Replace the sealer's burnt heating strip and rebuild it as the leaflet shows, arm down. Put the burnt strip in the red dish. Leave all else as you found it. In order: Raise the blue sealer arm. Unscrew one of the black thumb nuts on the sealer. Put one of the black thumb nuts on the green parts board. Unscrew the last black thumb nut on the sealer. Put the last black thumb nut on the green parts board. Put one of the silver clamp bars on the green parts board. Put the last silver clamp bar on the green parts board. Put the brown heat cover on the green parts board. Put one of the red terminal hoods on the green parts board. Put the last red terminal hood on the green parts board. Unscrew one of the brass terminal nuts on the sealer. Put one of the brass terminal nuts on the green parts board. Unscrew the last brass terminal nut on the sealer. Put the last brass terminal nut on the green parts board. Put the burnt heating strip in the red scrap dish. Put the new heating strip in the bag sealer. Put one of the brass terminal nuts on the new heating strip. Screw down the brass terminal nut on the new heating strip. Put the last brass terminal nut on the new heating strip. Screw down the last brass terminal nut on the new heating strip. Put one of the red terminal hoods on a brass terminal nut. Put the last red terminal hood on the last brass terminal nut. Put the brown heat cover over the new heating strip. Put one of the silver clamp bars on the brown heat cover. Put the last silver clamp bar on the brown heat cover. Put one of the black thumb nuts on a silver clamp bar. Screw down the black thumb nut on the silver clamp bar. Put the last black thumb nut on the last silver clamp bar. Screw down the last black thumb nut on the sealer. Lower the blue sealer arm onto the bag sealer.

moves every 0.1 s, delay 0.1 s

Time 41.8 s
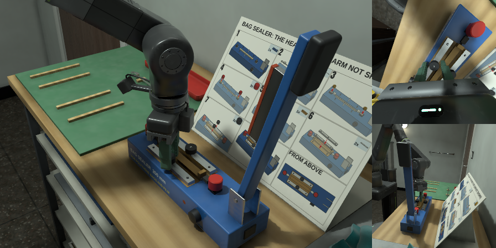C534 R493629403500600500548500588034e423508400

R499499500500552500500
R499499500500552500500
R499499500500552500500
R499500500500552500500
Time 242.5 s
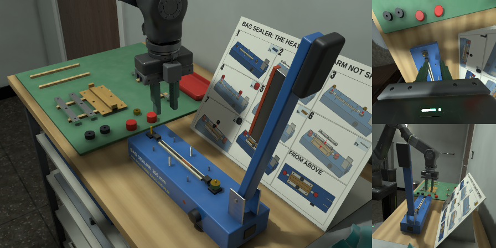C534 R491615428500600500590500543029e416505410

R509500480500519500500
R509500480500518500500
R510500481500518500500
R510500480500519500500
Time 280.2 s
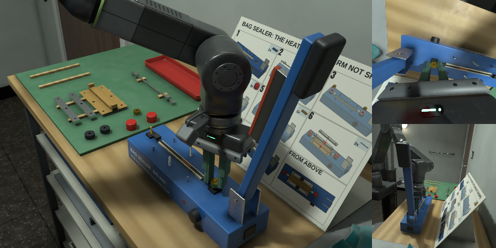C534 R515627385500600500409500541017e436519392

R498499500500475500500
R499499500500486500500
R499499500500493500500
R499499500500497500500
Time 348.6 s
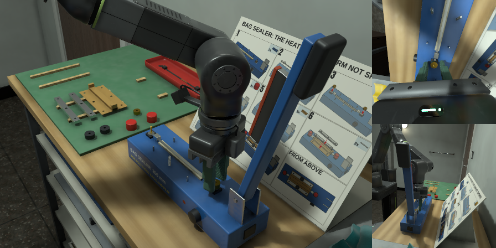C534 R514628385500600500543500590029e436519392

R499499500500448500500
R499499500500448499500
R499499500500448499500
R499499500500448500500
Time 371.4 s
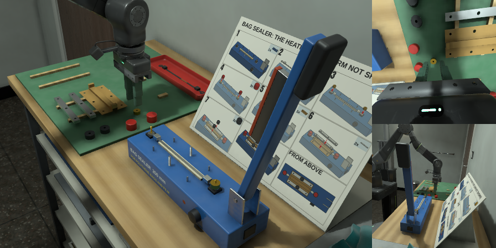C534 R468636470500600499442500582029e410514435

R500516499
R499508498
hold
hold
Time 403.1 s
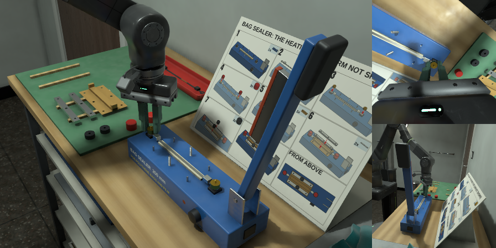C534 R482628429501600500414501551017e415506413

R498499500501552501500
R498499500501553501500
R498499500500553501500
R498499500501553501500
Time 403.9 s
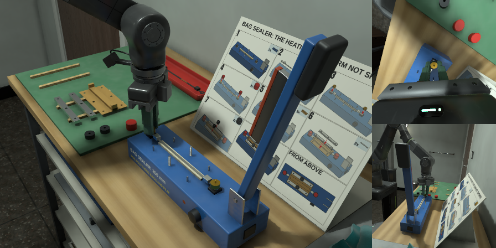C534 R482628430500600500548500587017e415506413

R498499500500553501500
R498499500500553501500
R498499500500553500500
R498499500500552500500
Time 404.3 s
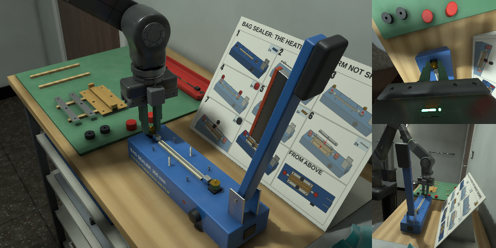C534 R482628429500600500596500528017e415506413

R498499500500552501500
R498499500500553501500
R498499500500551501500
R498499500500539500500
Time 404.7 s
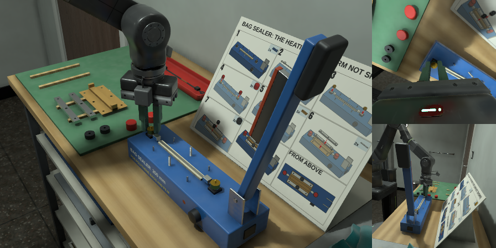C534 R482628429500600500589500454017e416506413

R498499500501526500500
R498499500501515500500
R498499500500508501500
hold
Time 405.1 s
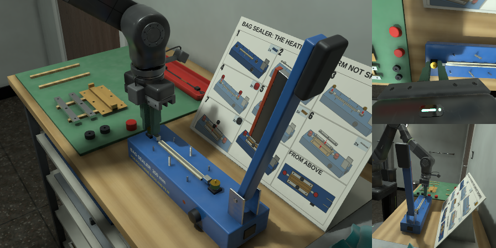C534 R482628429500600500568500427017e416506413

hold
hold
R498499500501500500514
R498499500501500500512
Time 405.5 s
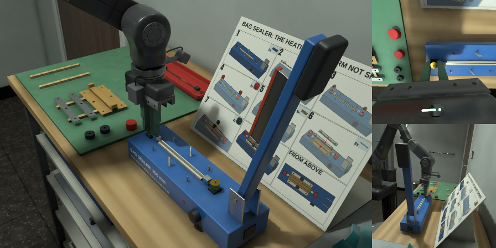C534 R482628429500600500567500426017e416506413

hold
hold
R499499499500498500500
R499499499500490500500
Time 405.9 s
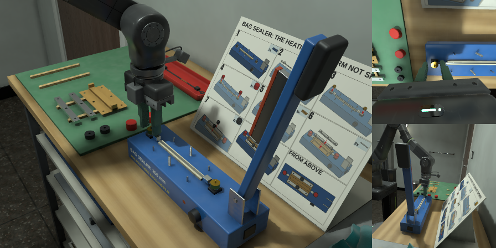C534 R482628430500600501568501426031e415506413

R500499499500480500500
R500499499500467500500
R500500499500456500500
R499500499500451500500
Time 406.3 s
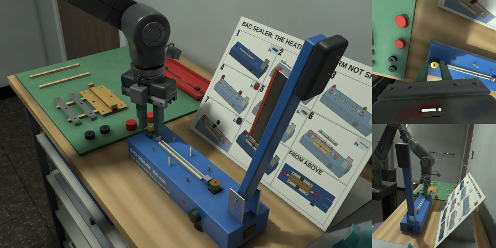C534 R482628429500600500593501464029e415506413

R499500499500450500500
R499499500501450500500
R499499500501450500500
R499499499500450499500
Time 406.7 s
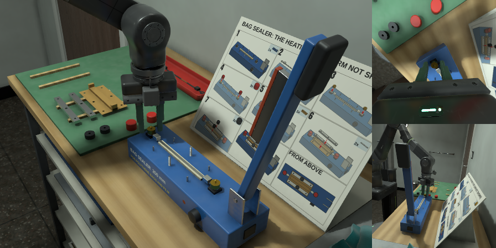C534 R482628430499600501593500536029e416506413

R499499499500450499500
R499499499500450500500
R500500499500450500500
R500500499500450500500
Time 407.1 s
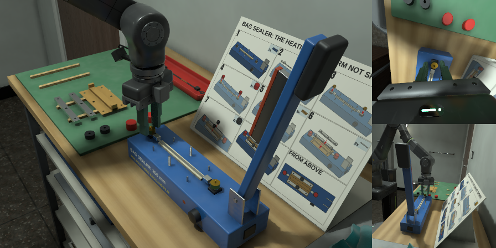C534 R482628430500600500544500590029e415506413

R500499499500450500500
R499499500501450500500
R499500500501450500500
R499500499500449499500
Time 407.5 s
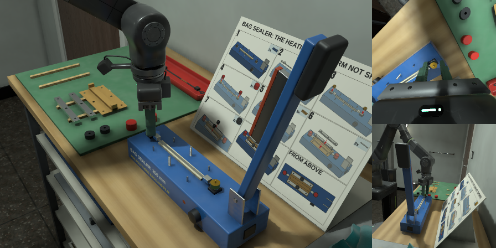C534 R482628430499600501472499596029e415506412

R500499499500449499500
R499499499500450500500
R499500499500452500500
R500500499500463500500
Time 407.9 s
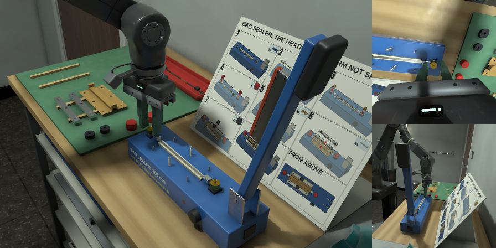C534 R482628430500600501414499552029e415506413

R500499500500476500500
R499499500500488500500
hold
hold
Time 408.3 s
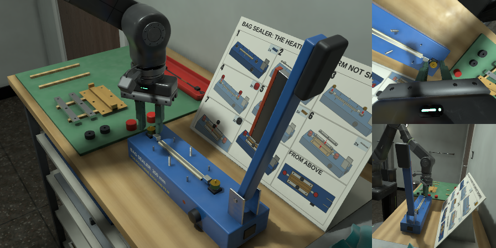C534 R481628430499600500405499531029e416506413

R500500499500500499471
hold
R499499499
hold
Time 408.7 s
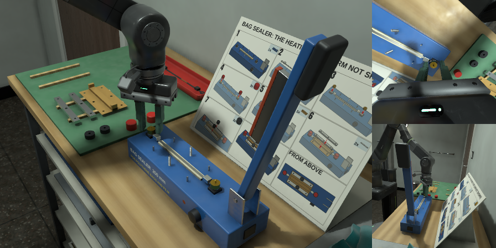C534 R482628430500600500405500531025e415506413

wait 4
R499500500
R499500500500502501500
R499501500500510501500
R499501500500520500500
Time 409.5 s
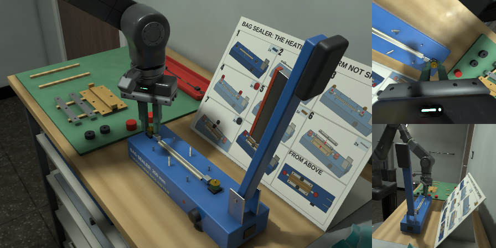C534 R482628430500600500406500534017e416506413

R499501500501532500500
R498501500501542500500
R498501500500547501500
R498501500500548501500
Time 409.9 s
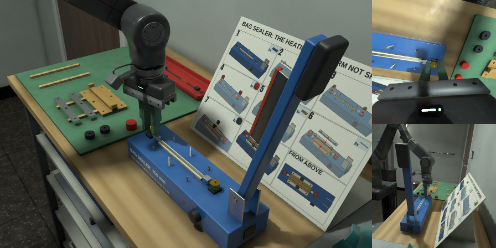C534 R482628430500600500434500575017e415506413

R498501500500548501500
R498501500500548500500
R498501500500547500500
R498501500501545500500
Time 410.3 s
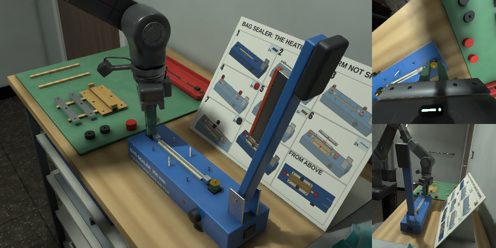C534 R482628429500600500498500600017e415506413

R498501500501536501500
R498501500501525501500
R498501500500515501500
R499501500500509500500
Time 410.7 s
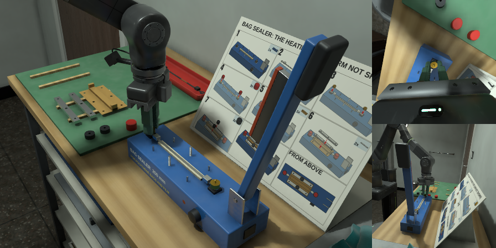C534 R482628429500600500543500590017e416506413

hold
hold
R499500500500508500500
R498500500500516500500
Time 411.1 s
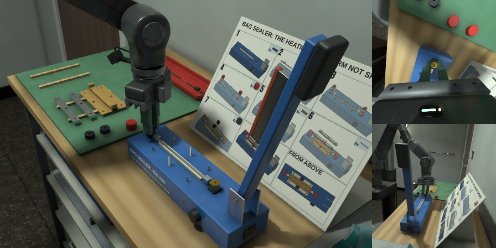C534 R482628429500600500548500588017e416506413

R498501500500519500500
R498501500501518501500
R498501500501512501500
hold
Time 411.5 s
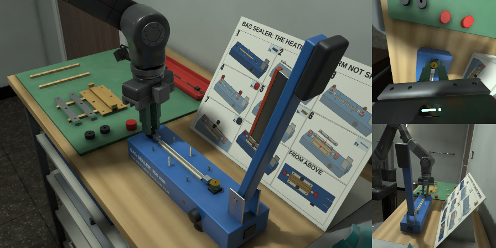C534 R482628429500600501568500573017e416506412

R499501500500502500500
hold
hold
R498500500500508500500
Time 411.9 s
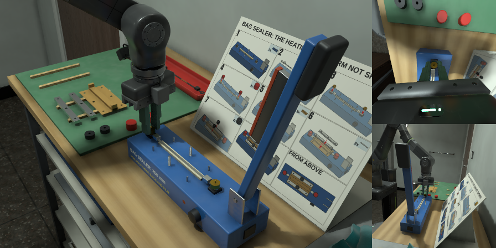C534 R482628429500600500569500572017e416506413

R498500500500516500500
R498500500500520500500
R498500500500519501500
R499500500500512501500
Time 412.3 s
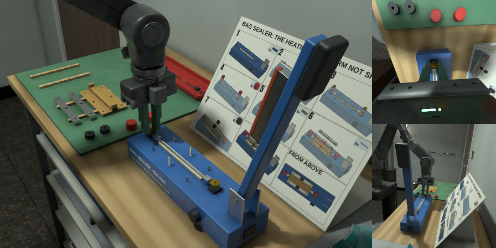C534 R482628430500600500583500556017e415506413

hold
hold
hold
hold
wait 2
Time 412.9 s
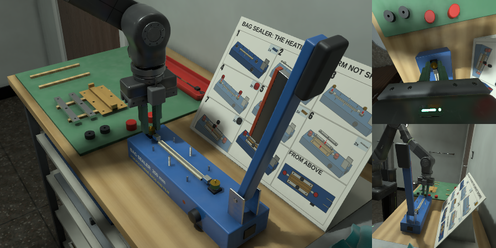C534 R482628430499600500586500550017e416506413

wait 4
R499499499
R499498499
R499497499
hold
hold
R499498499
R499499499500501500522
hold
hold
hold
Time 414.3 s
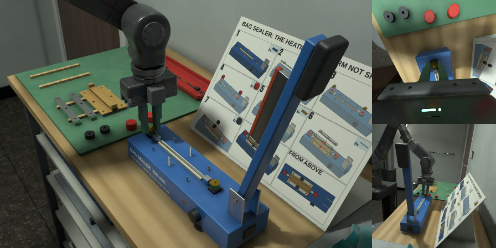C534 R482628430499600500587501550034e415506413

hold
hold
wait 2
R500491499
R500483501500499500500
